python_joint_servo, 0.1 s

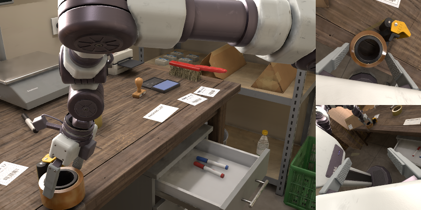R joints 61 57 -28 137 -62 36 -74, 328 -79 612, -16 86 -48, 96 3 -28, 104. L joints 45 108 -80 107 -44 -16 -31, 256 660 332, 18 30 -94, 86 -52 0, 104. Torso joints 680. Camera -441 565 827, 89 -16 -42, -18 -98 0
right.servo_j([1.059, 0.997, -0.483, 2.399, -1.091, 0.634, -1.297])
right.gripper.move(0.104)
left.servo_j([0.778, 1.878, -1.401, 1.875, -0.759, -0.277, -0.533])
left.gripper.move(0.104)
torso.move(0.680)

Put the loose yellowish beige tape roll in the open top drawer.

right.servo_j([1.058, 0.995, -0.485, 2.398, -1.092, 0.632, -1.299])
left.servo_j([0.822, 1.920, -1.330, 1.941, -0.868, -0.264, -0.502])
